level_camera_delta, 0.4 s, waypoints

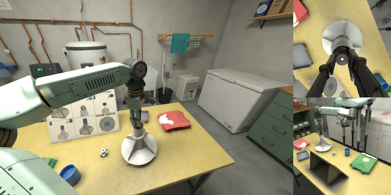R -43 336 349, 0 100 0, -29 0 -96, 28. Base. Camera 1369, 0 52 86, 100 0 0

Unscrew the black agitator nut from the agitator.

R500500500500500500516 B500500500
